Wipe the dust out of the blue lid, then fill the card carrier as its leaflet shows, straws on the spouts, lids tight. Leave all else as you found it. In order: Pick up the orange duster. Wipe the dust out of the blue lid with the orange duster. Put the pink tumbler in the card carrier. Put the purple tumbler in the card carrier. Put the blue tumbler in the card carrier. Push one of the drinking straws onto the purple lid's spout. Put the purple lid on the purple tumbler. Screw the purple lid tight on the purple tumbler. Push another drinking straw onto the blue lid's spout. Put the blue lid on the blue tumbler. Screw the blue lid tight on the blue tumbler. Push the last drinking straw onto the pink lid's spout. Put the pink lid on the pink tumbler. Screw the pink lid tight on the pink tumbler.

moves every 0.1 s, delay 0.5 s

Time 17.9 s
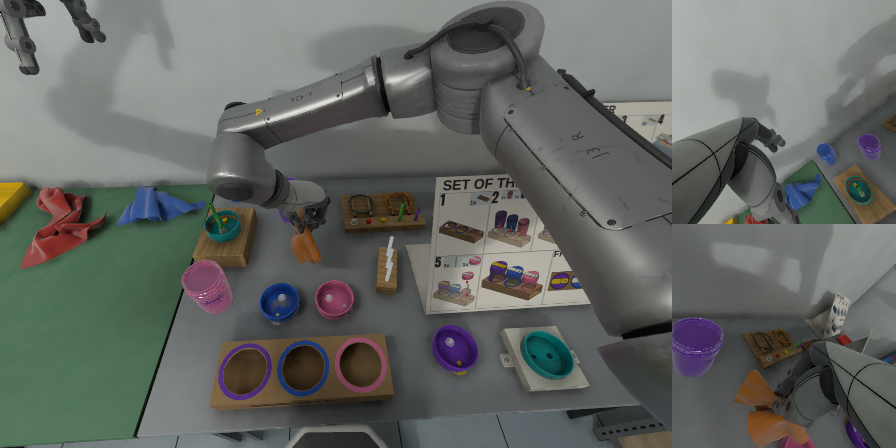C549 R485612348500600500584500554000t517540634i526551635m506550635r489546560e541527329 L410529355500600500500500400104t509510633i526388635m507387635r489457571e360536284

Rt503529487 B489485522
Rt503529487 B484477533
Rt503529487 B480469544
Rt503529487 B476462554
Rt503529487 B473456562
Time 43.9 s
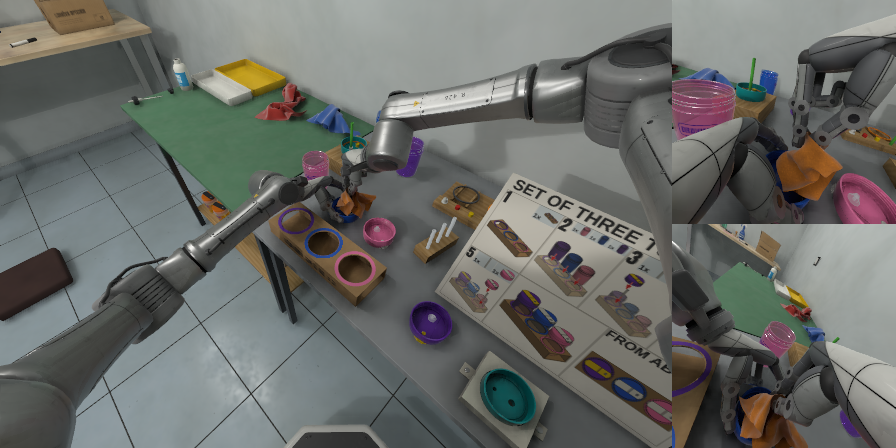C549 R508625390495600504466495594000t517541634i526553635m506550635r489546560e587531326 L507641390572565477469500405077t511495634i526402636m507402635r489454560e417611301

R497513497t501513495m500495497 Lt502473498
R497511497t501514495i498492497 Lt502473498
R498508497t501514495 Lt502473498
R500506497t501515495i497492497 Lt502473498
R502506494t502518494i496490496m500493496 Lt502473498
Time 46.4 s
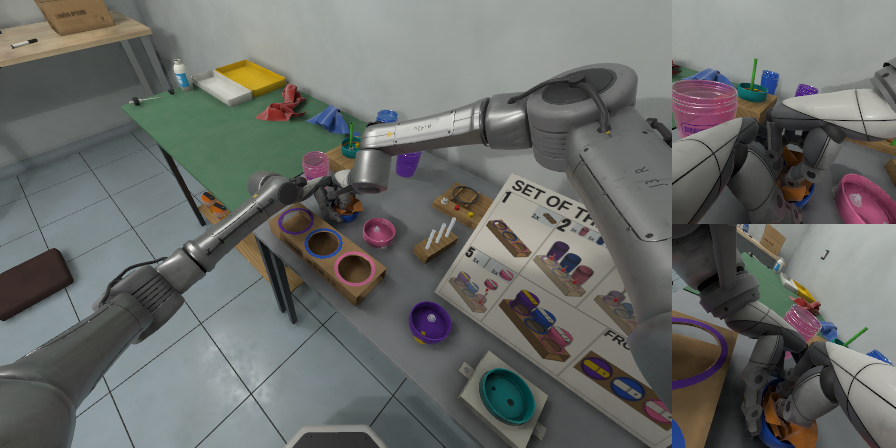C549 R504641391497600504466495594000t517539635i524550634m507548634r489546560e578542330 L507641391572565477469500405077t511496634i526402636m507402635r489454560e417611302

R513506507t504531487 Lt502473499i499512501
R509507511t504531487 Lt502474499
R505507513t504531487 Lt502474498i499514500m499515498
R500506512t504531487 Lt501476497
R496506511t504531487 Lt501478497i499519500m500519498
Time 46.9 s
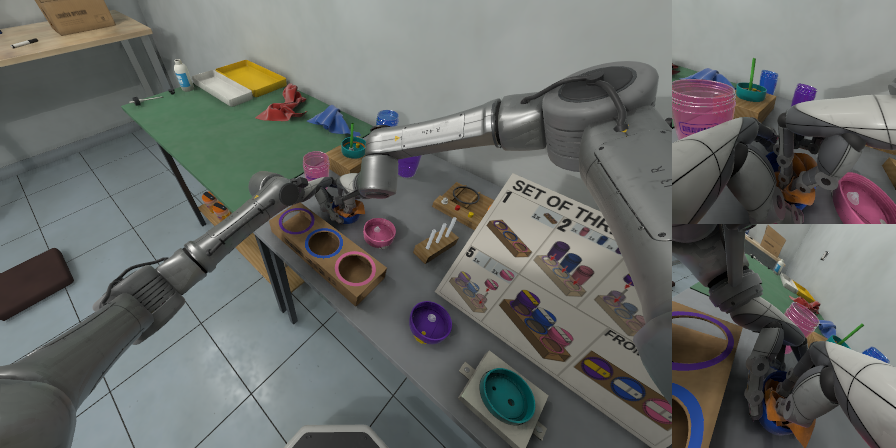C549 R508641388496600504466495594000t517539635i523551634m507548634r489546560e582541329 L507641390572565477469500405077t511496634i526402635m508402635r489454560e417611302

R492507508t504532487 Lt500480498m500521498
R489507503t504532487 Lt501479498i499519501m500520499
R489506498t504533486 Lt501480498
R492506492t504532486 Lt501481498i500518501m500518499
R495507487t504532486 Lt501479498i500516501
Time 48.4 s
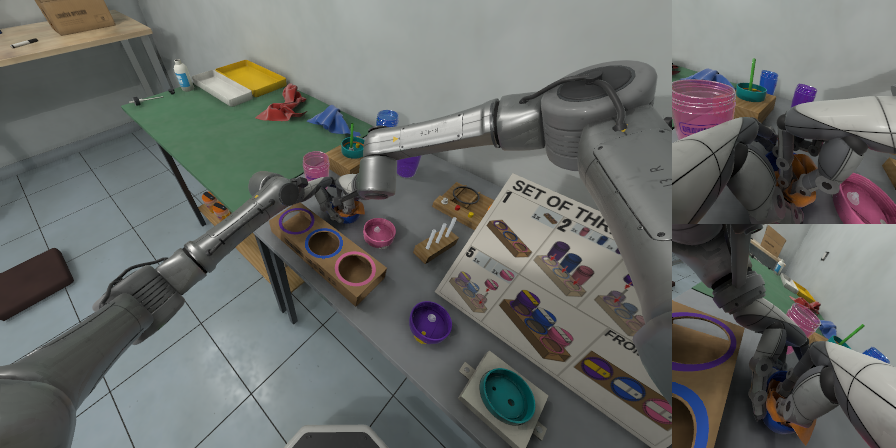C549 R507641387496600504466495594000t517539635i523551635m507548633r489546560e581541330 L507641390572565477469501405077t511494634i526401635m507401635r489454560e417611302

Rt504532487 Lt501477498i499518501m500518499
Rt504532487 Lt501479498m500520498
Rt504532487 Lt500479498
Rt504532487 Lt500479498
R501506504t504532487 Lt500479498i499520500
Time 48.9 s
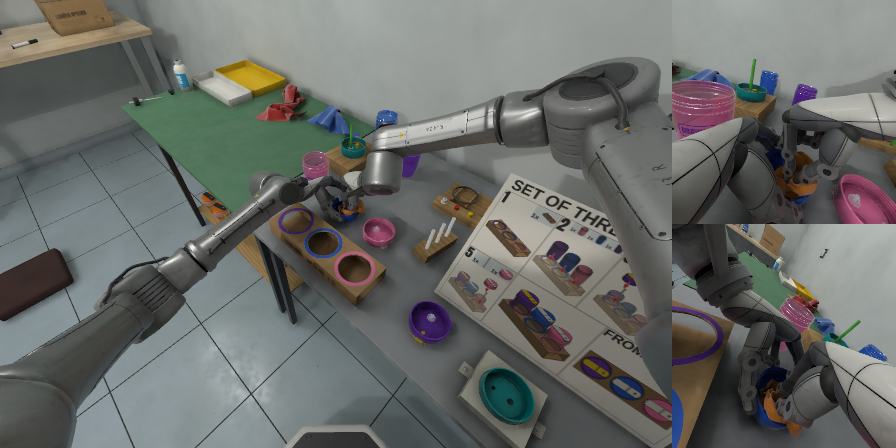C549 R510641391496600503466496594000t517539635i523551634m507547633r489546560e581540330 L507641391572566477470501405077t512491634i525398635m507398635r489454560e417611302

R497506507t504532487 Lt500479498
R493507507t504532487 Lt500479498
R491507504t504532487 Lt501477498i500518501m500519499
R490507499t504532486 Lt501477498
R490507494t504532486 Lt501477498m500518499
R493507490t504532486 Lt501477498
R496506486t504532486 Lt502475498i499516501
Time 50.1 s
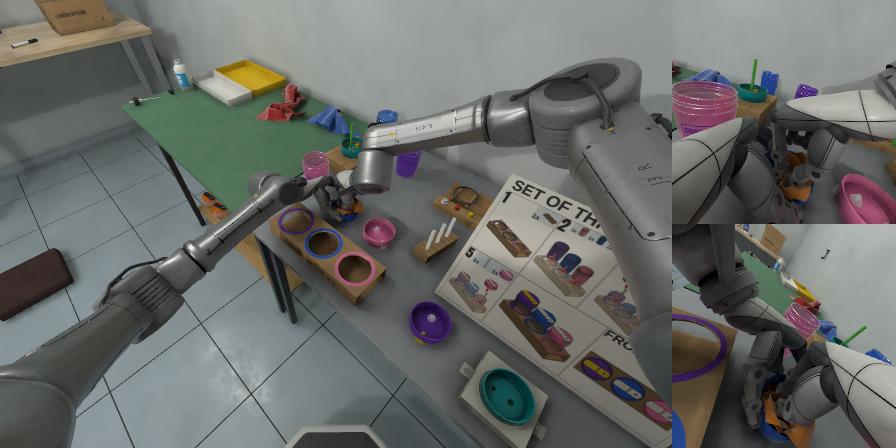C549 R505641391497600504466495594000t517539635i523550634m507547633r489546560e578541330 L507641391572566477469501405077t511493634i526400635m506400635r489454560e417611302

R513506504t504531487 Lt502472498
R510506507t504531487 Lt502472498
R506506509t504531486 Lt502473498
R502506510t504531487 Lt502473498
R497506509t504531487 Lt502474498
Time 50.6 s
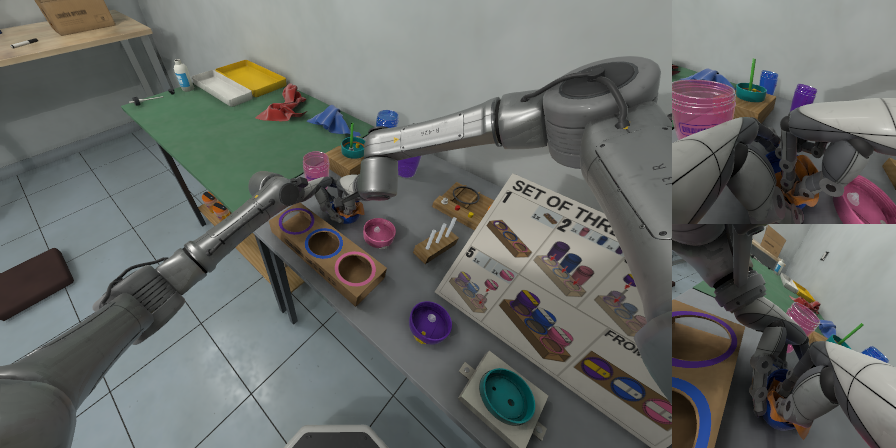C549 R508641387496600504466495594000t517539635i523551634m507548633r489546560e582540329 L507641390572565477469501405077t511495634i526402635m507402635r489454560e417611302

R494506506t504532487 Lt501475498i500516501m500516499
R491506502t504532487 Lt501476498m500518499
R490507499t504532487 Lt501477498
R490507495t504532486 Lt501477498
R492507491t504532486 Lt501477498i500518500
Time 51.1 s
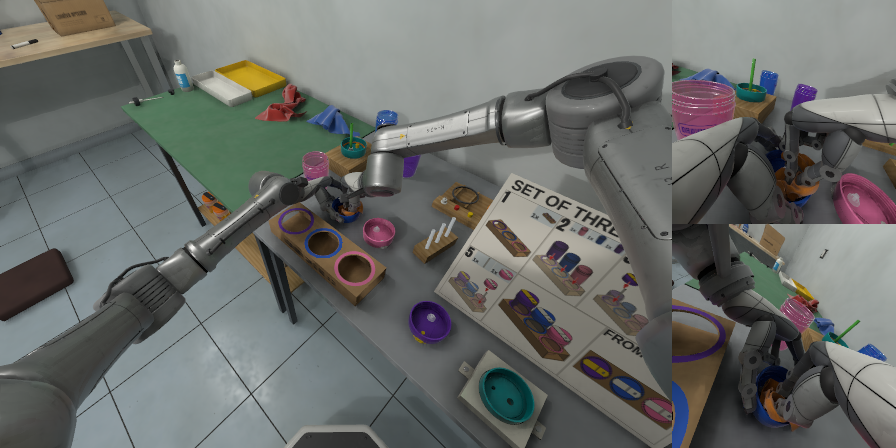C549 R510641390496600503466495594000t516538635i523550634m506546633r489546560e581540330 L507641391572566477470500405077t511493634i525400635m506400635r489454560e417611302

R496507488t504532486 Lt501476498i499517500
R501506487t504532487 Lt501474498i499515500m500515498
R505506488t504531487 Lt502472498i499513500
R508507491t504531487 Lt502472498
R511507495t504531487 Lt502472498
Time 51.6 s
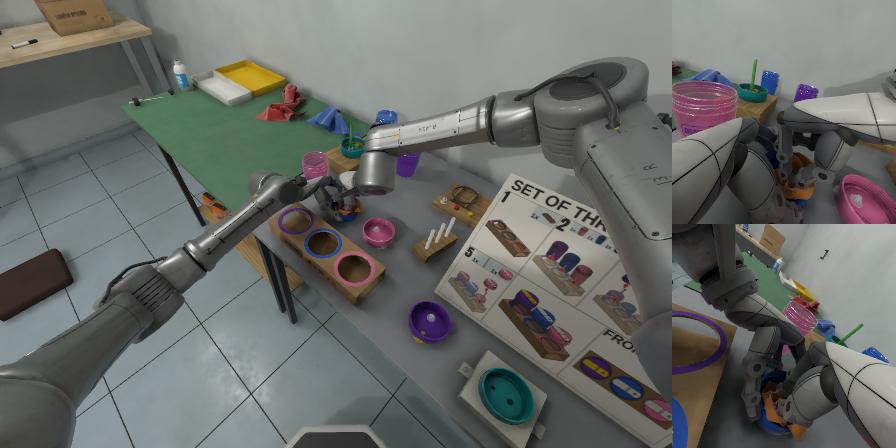C549 R506641390497600504466495594000t517539635i523550634m507547633r489546560e579540330 L506641391572566477470501405077t511494634i526400635m507400635r489454560e417611302

R512506499t504531487 Lt502472498
R512506503t504531487 Lt502472498
R510506506t504531487 Lt502472498
R506506508t504531487 Lt502472498
R502506510t504531487e492505502 Lt502472498m499514499
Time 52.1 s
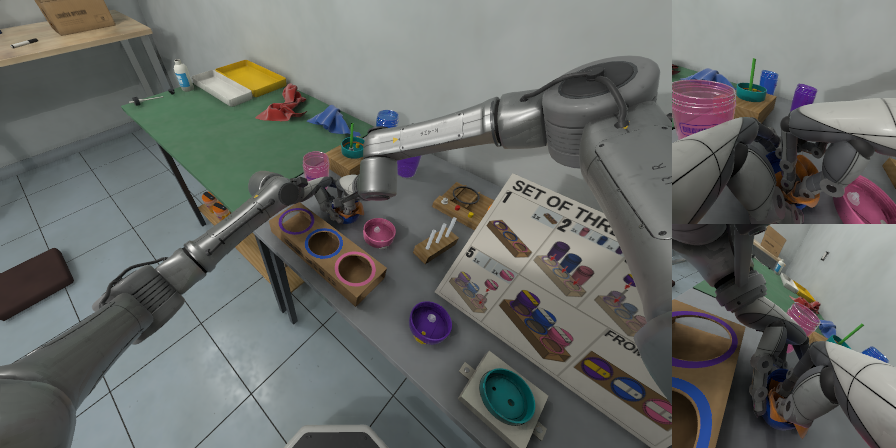C549 R507641386496600504466495594000t517539635i523551635m507548633r489546560e581540329 L507641390572565477469500405077t511496634i526403635m507403635r489454560e417611302

R498506509t504531487e487505504 Lt502473498
R494506506t504531487e487507504 Lt501475498i499515501m500516499
R491506503t504532487 Lt501476498i499516500
R490507500t504532487 Lt501476498i500517500
R490507496t504532487 Lt501476498
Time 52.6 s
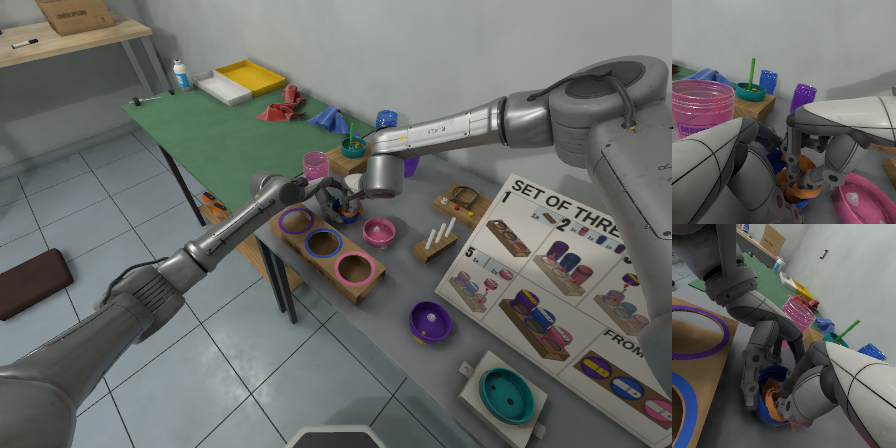C549 R510641389496600504466495594000t517539635i523551635m507547633r489546560e582540330 L507641391572566477469500405077t511495634i526401635m507401635r489454560e417611302

R492507492t504532486 Lt501476498
R496506489t504532486 Lt501475498m500517498
R498505490t504532486 Lt501475498i499515500m500516498
R500503494t504531487 Lt502474498i499513500m499514498
R501499499t504531487 Lt502474499i499512501m499513499
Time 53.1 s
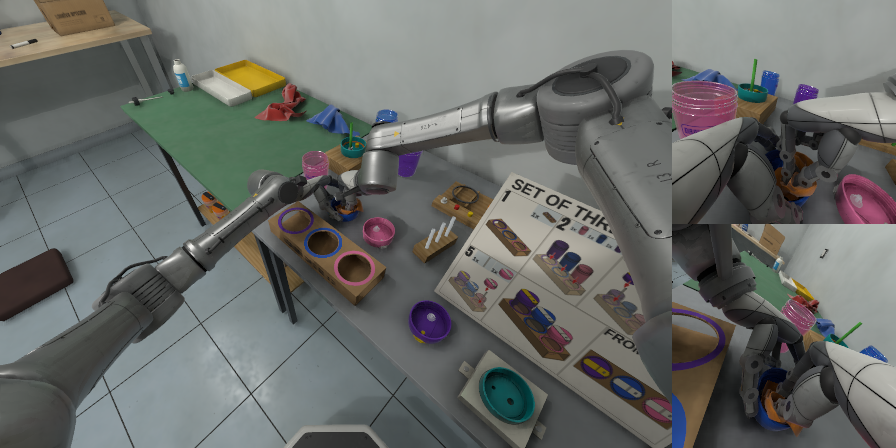C549 R508640390497600504466495594000t516538635i523550634m506546633r489546560e579539330 L506641391572566478470500405077t511493634i525400635m506400635r489454560e417610302

R502494504t504531487 Lt502474499
R502487506t504531487 Lt502475499
R502480504t503524491i499490496m499494497 Lt502473498i499513500
R503475502t502516495i500494498m499498499 Lt502472498m500514499
R506471501501500501500t502516495 Lt502472498
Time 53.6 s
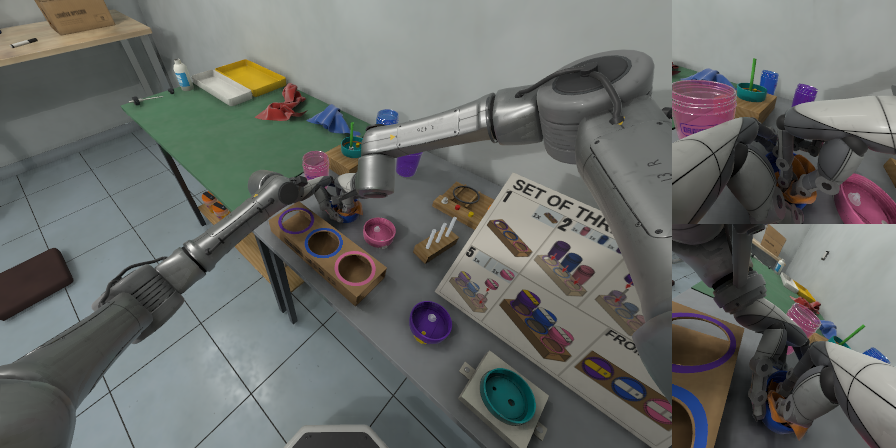C549 R506640387497600504466495594000t517539635i523551634m507547633r489546560e579539330 L507641390572566477469500405077t511496634i526402635m507402635r489454560e417610302

R515471500500501503500t502517495 Lt502472498
R529472499500502506500t502517495m500497499 Lt502472498
R540475499501502508500t502518494m500496498 Lt502472498
R545477499501502509500t502521493i498493497m500495498 Lt502472498
R541482499500502508500t503523491i497491496m499494496 Lt502472498
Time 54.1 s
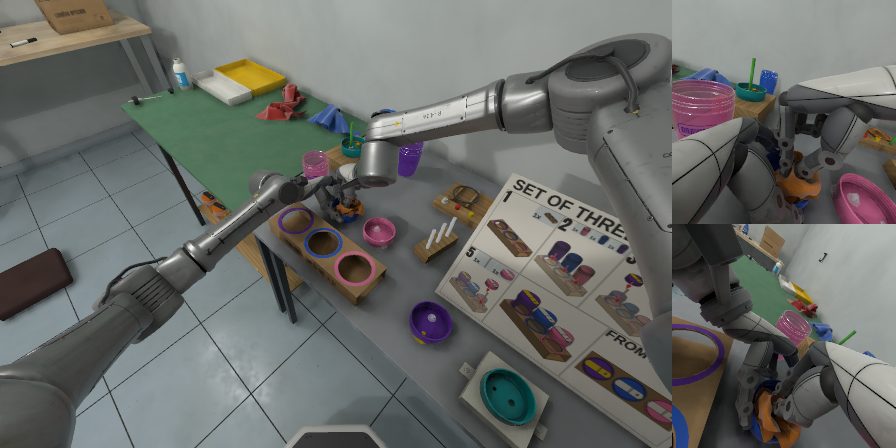C549 R507632390496600504466495594000t516539635i525550634m506548633r489546560e581532328 L507641390572565477469500405077t511495634i526402635m507402635r489454560e417611301

R530487499500502506500t503526490i496490496m499492496 Lt502472498
R517492499500501504500t503529488i496489495m500491495 Lt502472498
R506496498t503527489i496490495m501493496 Lt502472498
Rt502518494i497494498m500496498 Lt502472498
Rt502515494i496496498m501497498 Lt502472498
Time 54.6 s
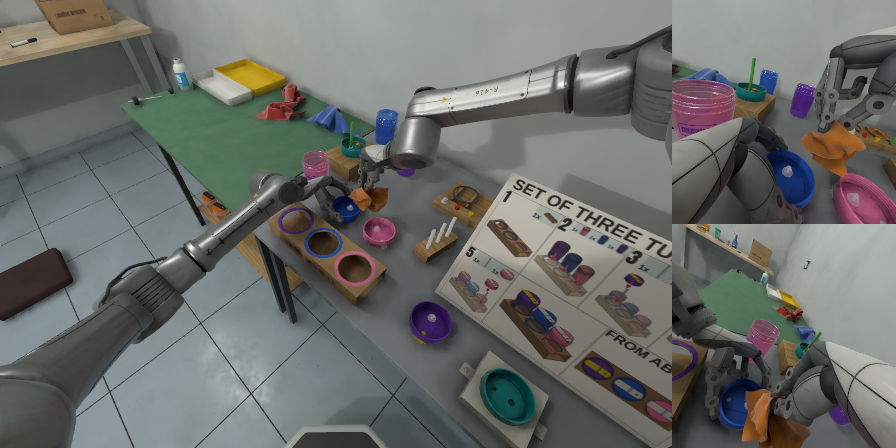C549 R524618390485599506470489595000t517539635i526550634m506548634r489546560e602525319 L507641390572566477469500405077t511495634i526402635m507402635r489454560e416611302

Rt502515495i499493497 Lt502472498
Rt502515495 Lt502472498
Rt502515495 Lt502472498
R499500498t502515495 Lt502472498
Rt502515495 Lt502472498
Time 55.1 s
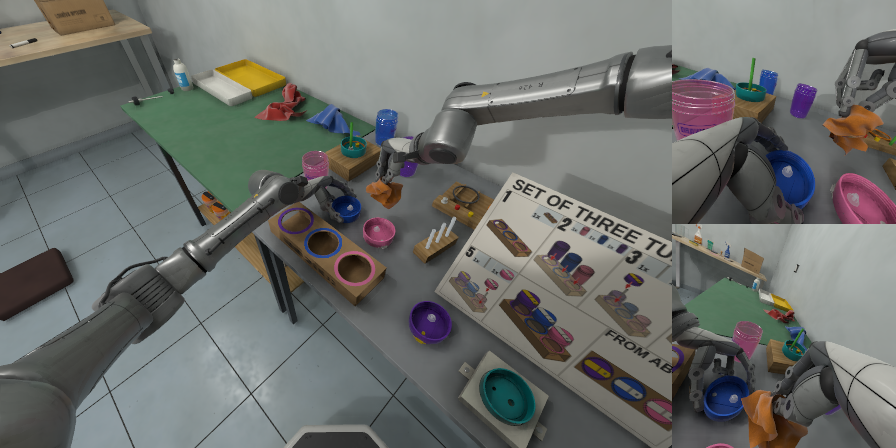C549 R530615391480598507471488595000t517540635i524551635m505548634r489546560e606525317 L507641390572565477469500405077t511495634i526402635m507402635r489454560e417611302

Rt502515495 Lt502472498
Rt502515495 Lt502472498
Rt502515495 Lt502472498
Rt502515495 Lt502472498
Rt502515495 Lt502472498m499514498
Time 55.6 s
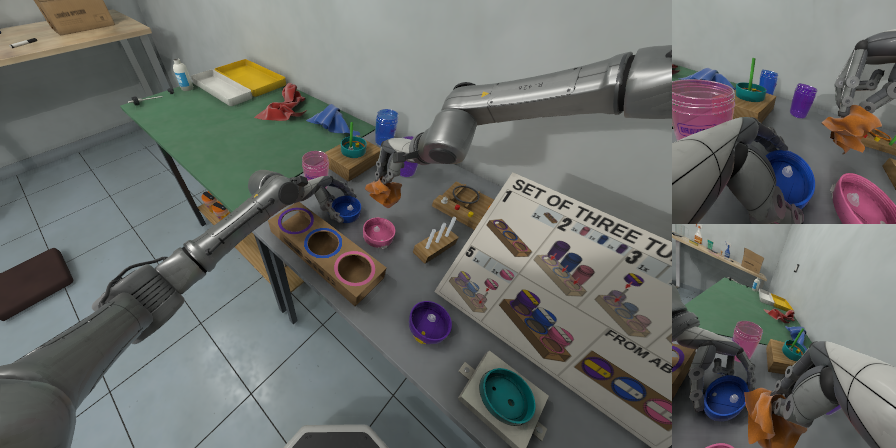C549 R530616390480598506471488595000t517540635i526551635m507549634r489546560e606525317 L507641390572566477469500405077t511495634i526402635m507402635r489454560e417611302

Rt502515495 Lt502472498
Rt502515495 Lt502472498
Rt502515495 Lt502472498
Rt502515495 Lt502472498
Rt502515495 Lt502472498
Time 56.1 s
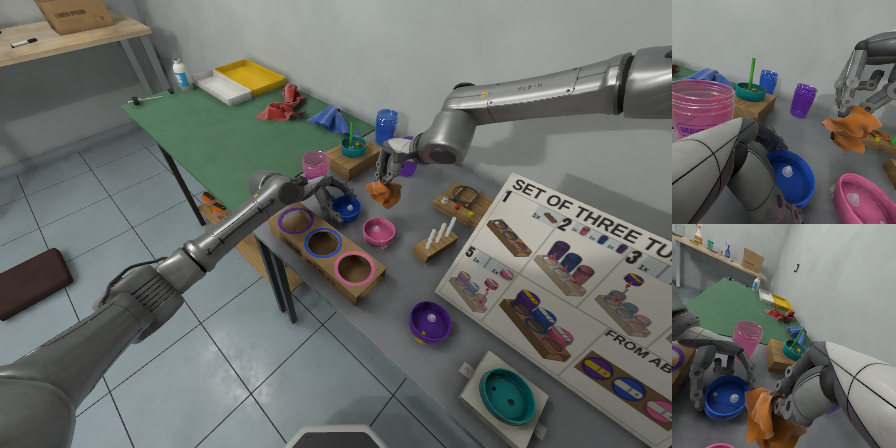C549 R530616390480598506471488595000t517540635i526551635m507549634r489546560e606525317 L507641390572566477469500405077t511495634i526402635m507402635r489454560e417611302

Rt502515495 Lt502472498
Rt502515495 Lt502472498
Rt502515495 Lt501485500i499507501m500508500
Rt502515495 Lt500499500i500501500m500501500
Rt502515495 Lt500501500i500499500m500499500
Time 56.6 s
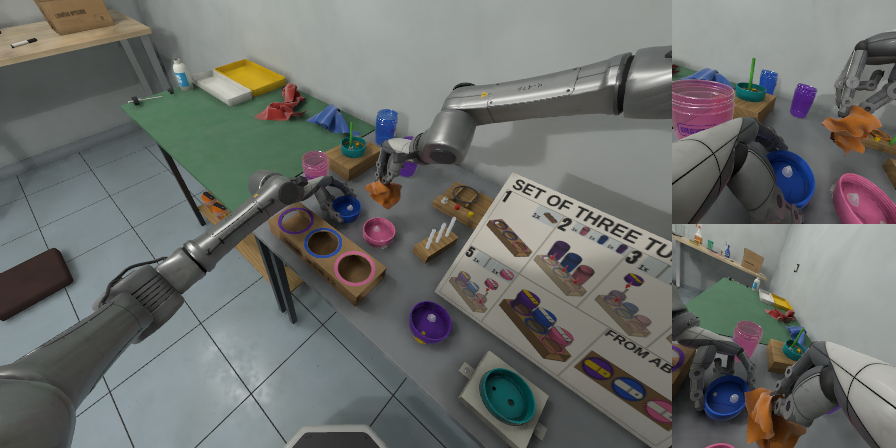C549 R530616390480598506471488595000t517540635i526551635m507549634r489546560e606525317 L507641390572566477469500405077t511495634i526402635m507402635r489454560e417611302

Rt502515495
Rt502515495 Lt500500501i500499500m500499500
Rt502515495 Lt500501500i500499500m500499500
Rt502515495 Lt499504500i500495500m500495500
Rt502515495 Lt499508499i500493500m500493500r500502505
R499497499t502515495e496497502 L500497499t499509500i499494501m500491500r500503507
R500491499t502515495 L500494499i500495500r500503507
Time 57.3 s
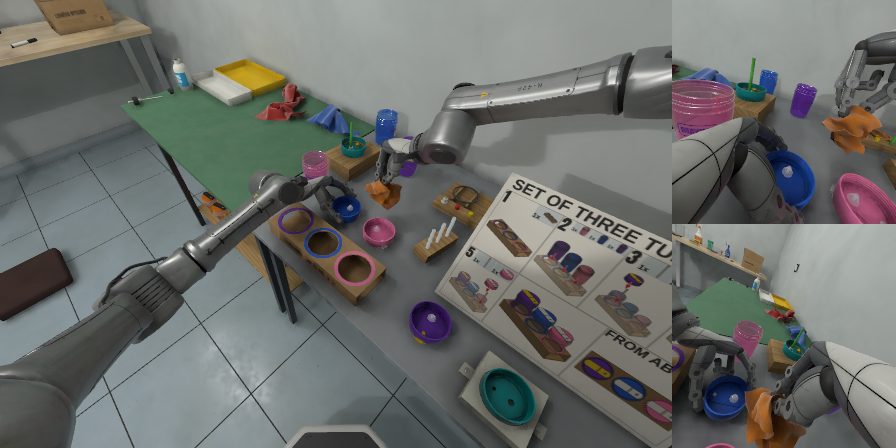C549 R530616390480598506471488595000t517540635i526551635m507549634r489546560e606525317 L507641390572566477469500405081t511498634i526401635m507400635r489454560e417611302

R501483498t502515495 L499490499r500501506
R502474498t502515495 L499486499
R502467498t502515495 L500482499i500499500r500499503
R503465498t502515495 L500481499
R503466498t502515495 L499479500
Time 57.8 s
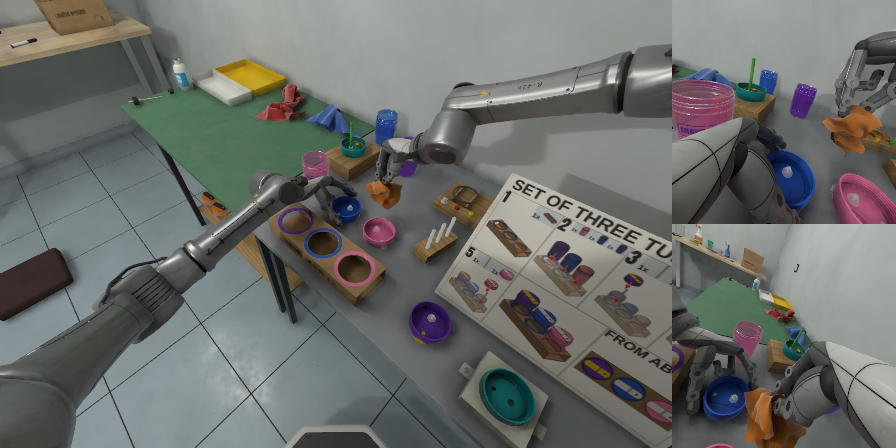C549 R530615391480598506471488595000t517540635i526551635m507549634r489546560e606524317 L507641390572566477469500405099t509507634i526392636m507392635r489456566e417611301

R502469499t502515495 L497477501
R501476498t502515495 L494470502
R501486498t502515495 L487461503
R501496499t502515495 L482455504
R502503500499501499500t502515495 L481455505
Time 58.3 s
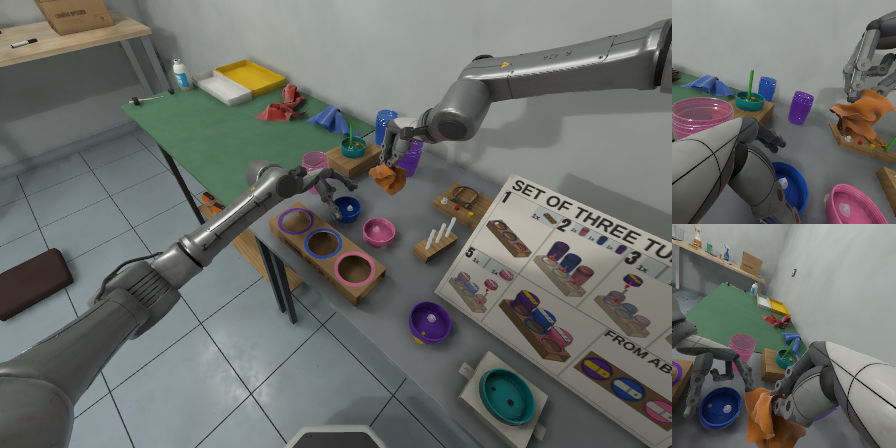C549 R532599391480598507471488595000t517540635i526551635m507549634r489546560e609515312 L507632391572566477469500405102t509508634i526390636m507390635r489456571e415608303

R505513501498501496500t502515495 L485463504
R511527504498501493500t502515495e488508511 L490477502
R515539506497502490500t502517494e485513514 L495489500
R517544507497502489500t502517494e483517516
R515544505497502490500t502520493i497492496m499494497
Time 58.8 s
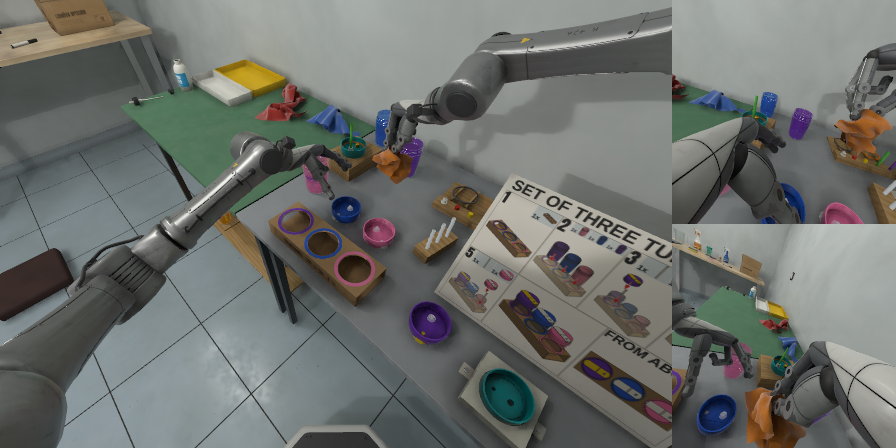C549 R533593391481598506472489595000t517540635i526551635m507549634r489546560e611513311 L500612393572566477469500405102t509508634i526390636m507390635r489456571e409600307

R511541503498501493500t502522492i496490496m498493497
R505537500499501496500t503525490i496489495m498492495
R502535499t503528489i495488495m498490495
R500534498t504530487i495487494m500490494
R500533499501500500500t503523491i496490496m500492496
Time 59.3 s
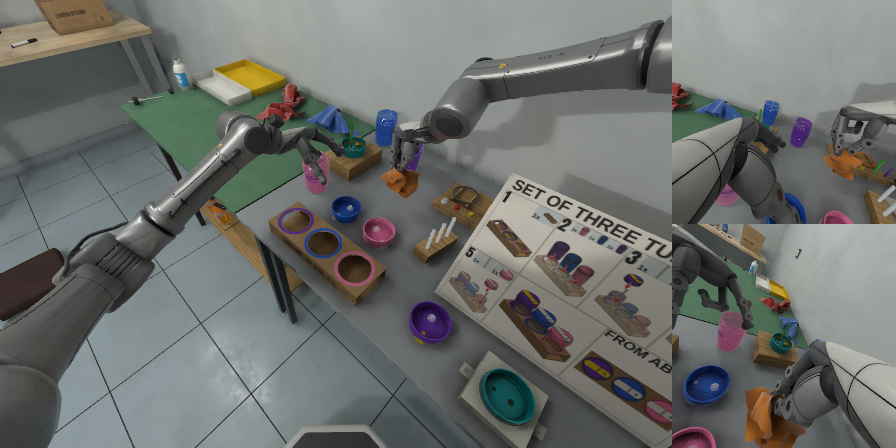C549 R541613394496600500473499596000t517540635i526551635m507549634r489546560e605519316 L498606394572566477469500405102t509508634i526390636m507390635r489456571e407597308

R499529499t503525490i498488495
R499521498t502518493i500490496m500495497
R499512498t502515495i499492497m502497498 L500498499
R500505498t502515495
Rt502515495
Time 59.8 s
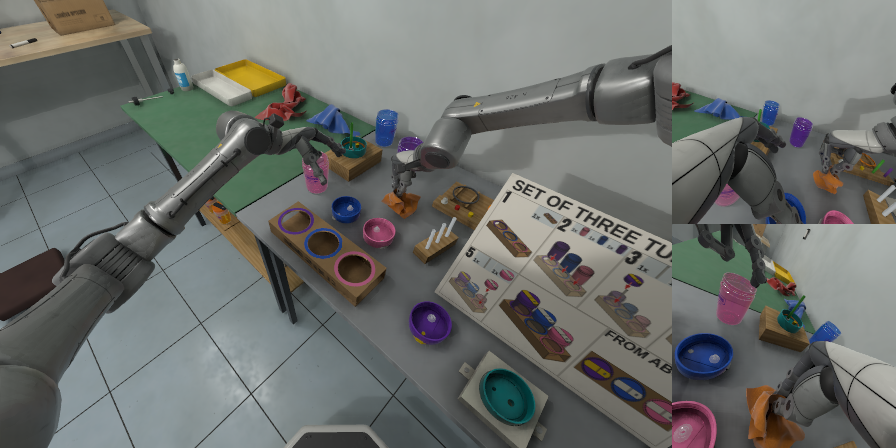C549 R543632394500600499474501597000t517540635i522552635m506549634r489546560e601530321 L498606393572566477469500405102t509508634i526390636m507390635r489456571e407597308

Rt502515495i497494497
Rt502515495
Rt502515495
Rt502515495
Rt502515495
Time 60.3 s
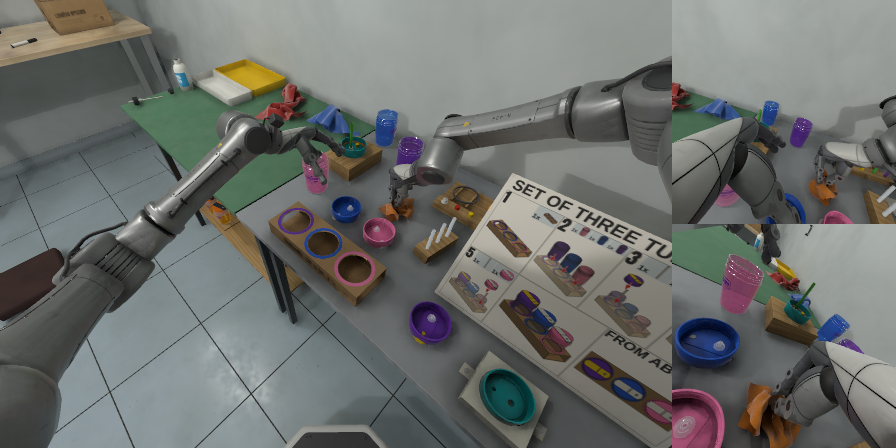C549 R543639394500600500474500597000t517540635i526551635m507549634r489546560e599534322 L498606394572566477469500405102t509508634i526390636m507390635r489456571e407597308

R500498499t502515495
Rt502515495
Rt502515495
Rt502515495
Rt501515495m499496498
Rt499503499i501506502m500509502r500499502
Rt495477502i504534505m501536505r501498506
R499499498500501500500t493458500i502548503m501554502r501497508
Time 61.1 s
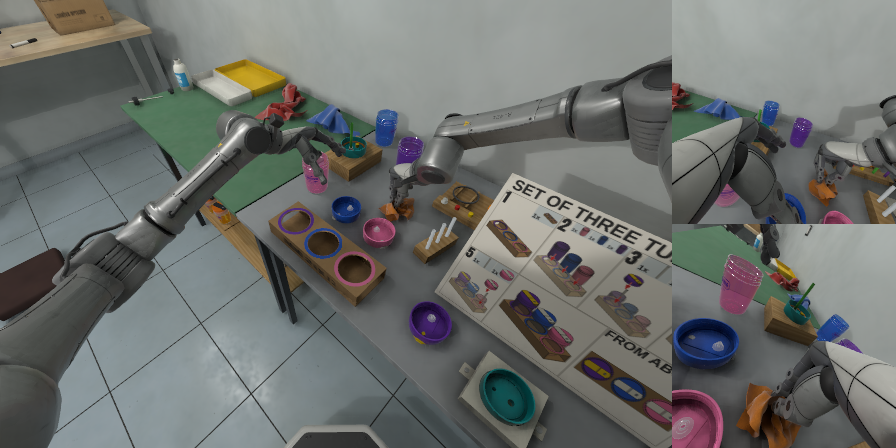C549 R543638394500600500474500597000t517540635i525551635m507549634r489546560e599534322 L498606394572565477469500405102t509508634i526390636m507390635r489456571e407597308

Rt493457499i501545500m500543500r500499506
Rt496474497i498528497m499522497r500499506
Ri498515497m499510498
Ri499514496
Ri500512496
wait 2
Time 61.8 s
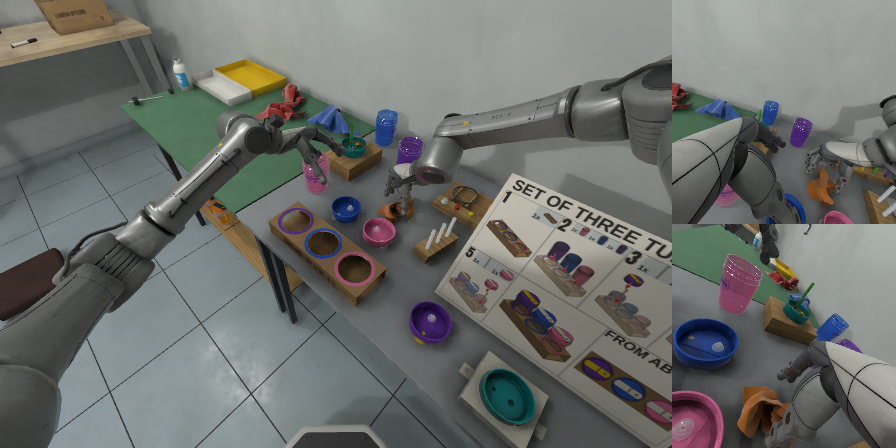C549 R543638394500600500475500597086t510497635i527597639m507602637r489544569e599534322 L498606394572565477469500405102t509508634i526390636m507390635r489456571e407597308

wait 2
R500494498
R500487498500499500500
R500477498e501487498
R500469498
R499460499
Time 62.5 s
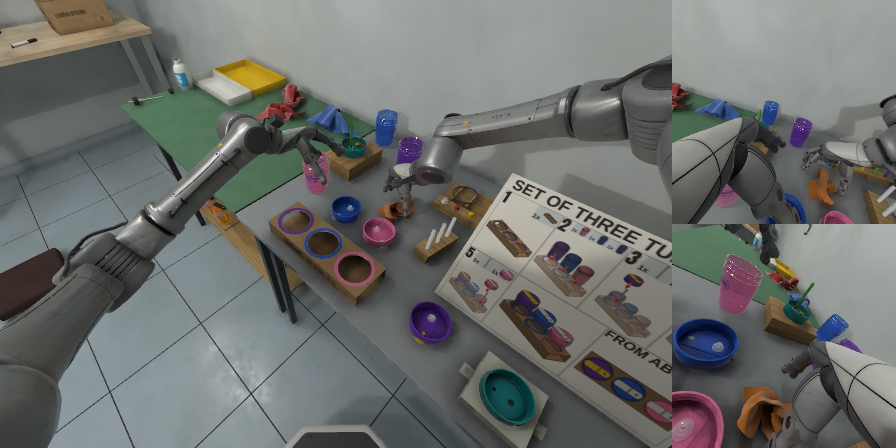C549 R543638394500600500475500597096t509495634i525606637m507607636r490543571e599534322 L498606394572565477469500405102t509508634i526390636m507390635r489456571e407597308

R499454498
R500449498
R500449498
R500458498
R499470499
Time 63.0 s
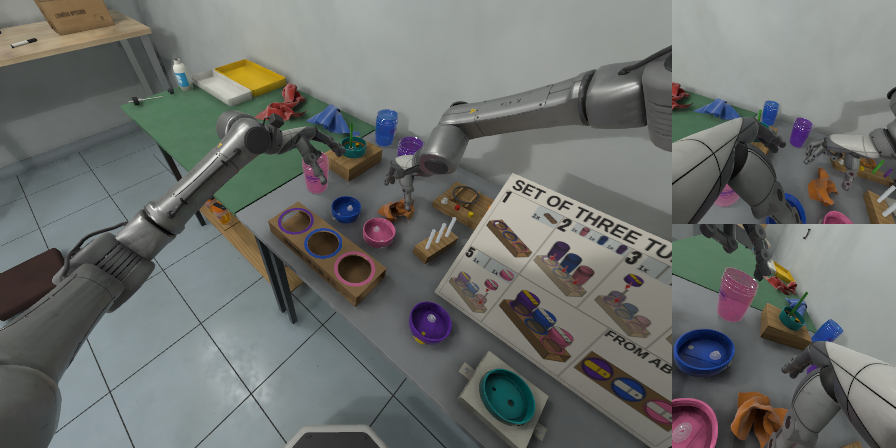C549 R543628394500600500474500597096t509495634i525606637m507607636r490543571e601526320 L498606394572565477469500405102t509508634i526390636m507390635r489456571e407597308

R499484499
hold
hold
R500499499
L499499499500500501500t500499500m500501500
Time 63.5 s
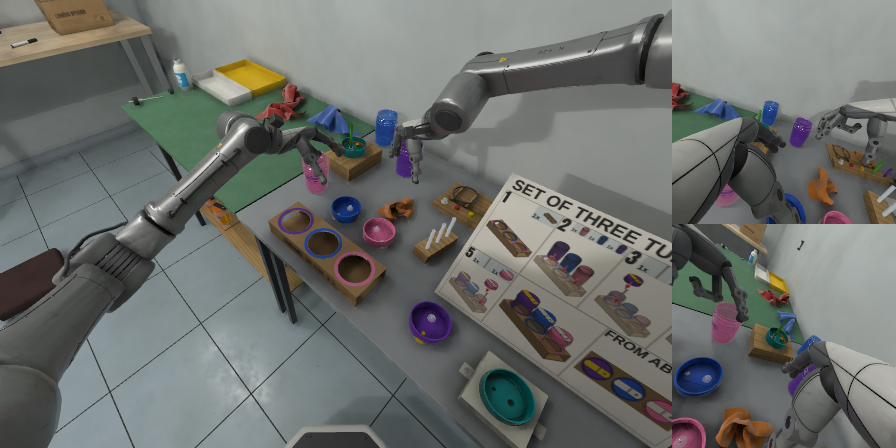C549 R543605394500600500474500597096t509495634i525606637m507607636r489543571e606515314 L498606394572565477469500405102t509508634i526390636m507390635r489456571e407597309

L498498501501501503500t500498500
L497496505502501506500t500491502i499504501m499505500r500500499
L496494510504501511500t500499500i500502500m500502500r500501500
L494493515506502515500t500494501i500502500m500503500
L493492517507503517500t499504499i500498499m500499500r500500501
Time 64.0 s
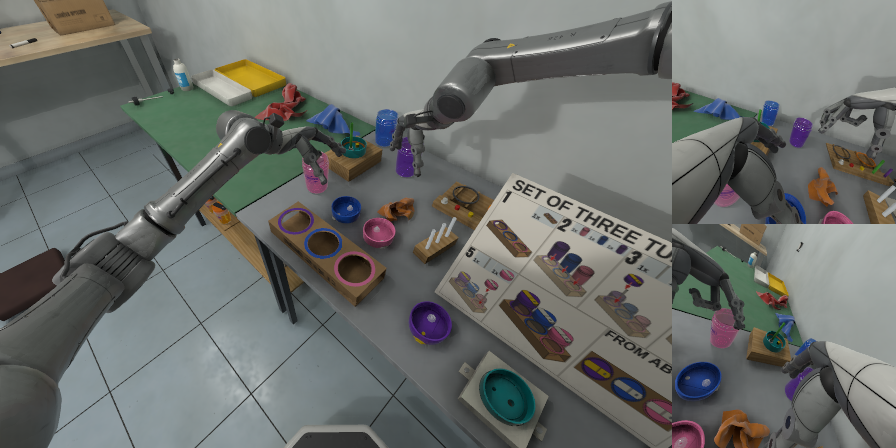C549 R543602394500600500474500597096t509495634i525606637m507607636r489543571e606514314 L498606394572566477469500405101t509508634i526390636m507390635r489456571e407597309

L492492517507503518500t500503499i500499499
L492492517507502518500
L492492517508502518500
L493492517508502518500
L493492517507502518500
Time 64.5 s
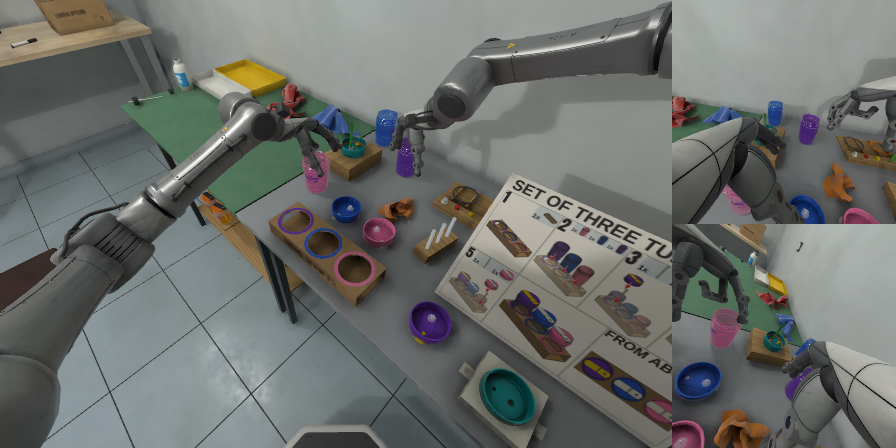C549 R543602394500600500474500597096t509495634i525606637m507607636r489543571e606514314 L495605400556581480466500406093t510502635i526393636m507394635r489457571e409587315

L493493517507503518500
L493494517507503518500
L494500515507502516500
L495507511506502513500
L496514506504501508500e509498503
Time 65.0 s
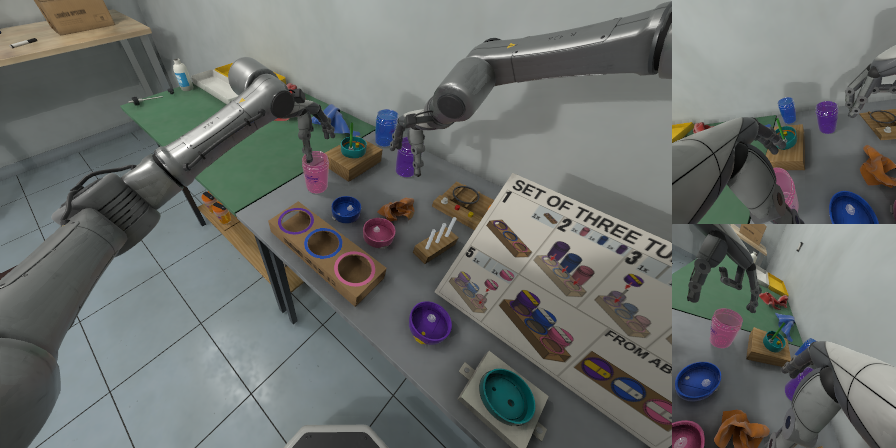C549 R543602394500600500474500597096t509495634i525606637m507607636r489543571e606514314 L489602410526596490462500408097t509506634i526392635m507393635r489456572e415574323

L498516502502500504500
L498511500
hold
hold
hold
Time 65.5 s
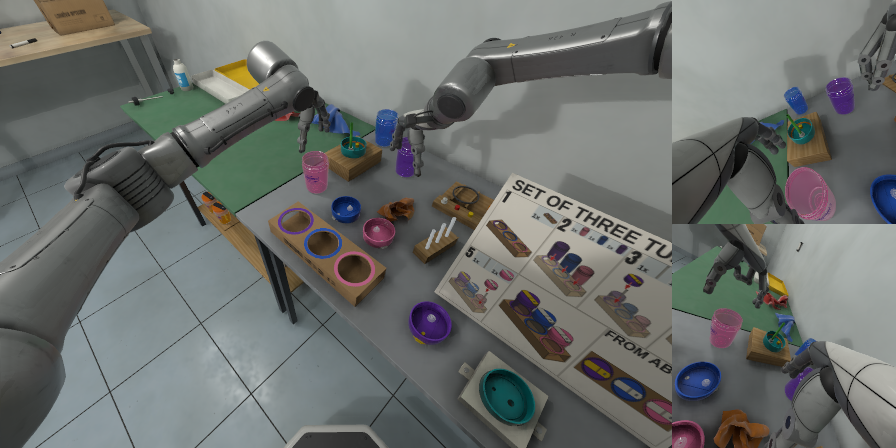C549 R543602394500600500474500597096t509495634i525606637m507607636r489543571e606514314 L486604418501600499458499409097t509506634i526392635m507393635r489456572e421568326

L500504498
L499510498
L499519498
L499525499
L499528499501500500500
L499526498
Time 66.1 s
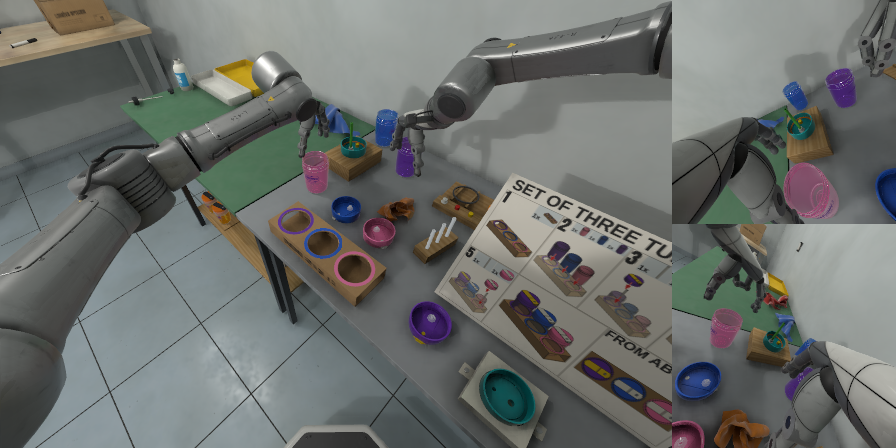C549 R543602394500600500474500597096t509495634i525606637m507607636r489543571e606514314 L485607419500600499458499409097t509506634i526392635m507393635r489456572e421569326

L499521498
L499514498
L499507498
hold
hold
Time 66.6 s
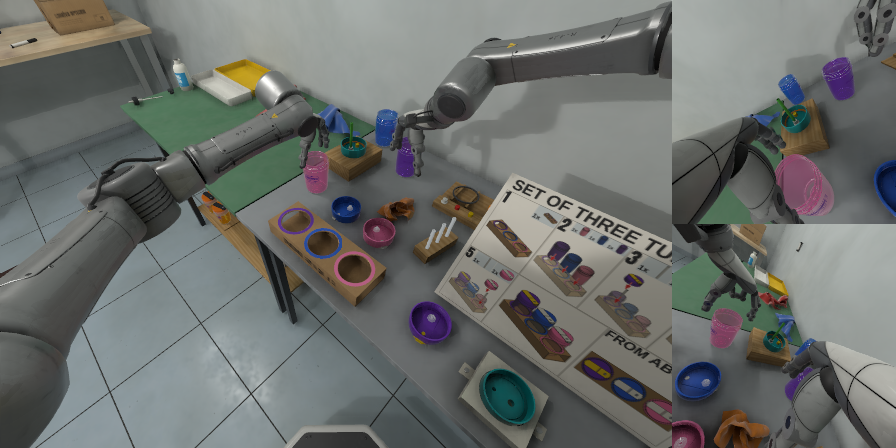C549 R543602394500600500474500597096t509495634i525606637m507607636r489543571e606514314 L485619419500600500458500409097t509506634i526392635m507393635r489456572e422576324

hold
Lt501496500i500505500m500503500
Lt501493500i500508500m500507500
Lt502490500i500511500m500510500
Lt502490500i500510500m500511500
Lt502490500i500506500m500511500
Lt501495500i500506500m500505500
